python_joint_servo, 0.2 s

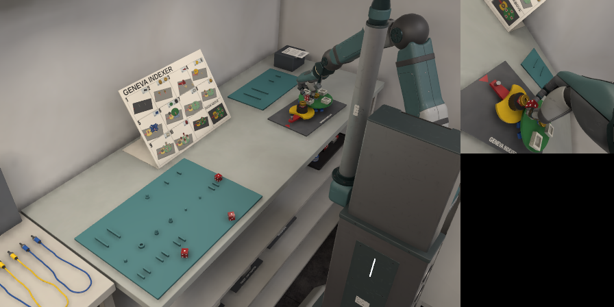R joints -67 23 107 10 -25, 287 536 107, 26 -2 -96, 6 100 0, 6, tips 16 32 124, 15 61 125, 6 45 63. Torso joints 592. Base. Camera -1056 -229 960, 60 53 -60, 65 -76 -1
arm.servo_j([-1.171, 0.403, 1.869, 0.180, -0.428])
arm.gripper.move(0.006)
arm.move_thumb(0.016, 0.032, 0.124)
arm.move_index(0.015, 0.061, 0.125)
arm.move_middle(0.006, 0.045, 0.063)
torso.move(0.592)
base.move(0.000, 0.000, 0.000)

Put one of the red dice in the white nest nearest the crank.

arm.servo_j([-1.121, 0.484, 1.764, 0.197, -0.438])
arm.gripper.move(0.000)
arm.move_thumb(0.016, 0.042, 0.121)
arm.move_index(0.016, 0.051, 0.122)
